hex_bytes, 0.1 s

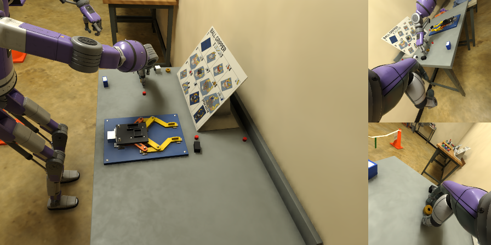R -135 718 1007, 0 100 0, -21 0 98, 38, tips 15 20 124, 24 73 125, 6 73 126, -10 41 66. L -415 618 1230, -1 100 -1, -84 -1 54, 17, tips 17 -25 107, 17 -69 108, 6 -44 74, -10 -40 66. Base. Camera 1575, 7 70 71, 100 -10 0

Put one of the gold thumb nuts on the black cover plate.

800800800800800800B4D8008008008008008008007F4800800800800800800800800800800D33800800800800800800800800800800800800800800800
